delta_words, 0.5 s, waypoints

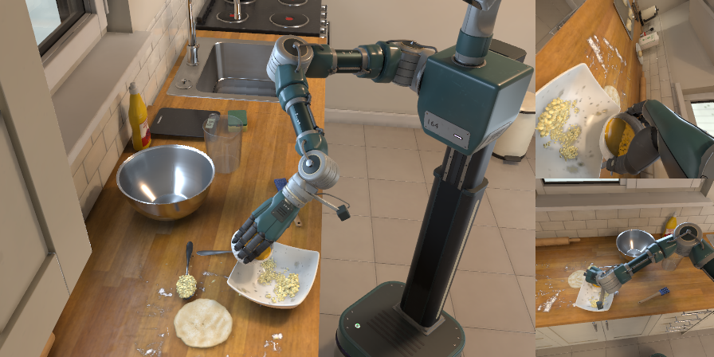R -5 850 842, -45 86 26, -50 0 -87, 81, tips 17 3 125, 21 99 126, 4 99 125, -12 93 122, -27 95 107. Camera 986, 1 62 79, 100 -2 0

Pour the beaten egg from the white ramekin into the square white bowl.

R right 8 up 2 near 4 tipaway 9 tipleft 15 close 14t499541494i499479503m501485500r500496500l500500500
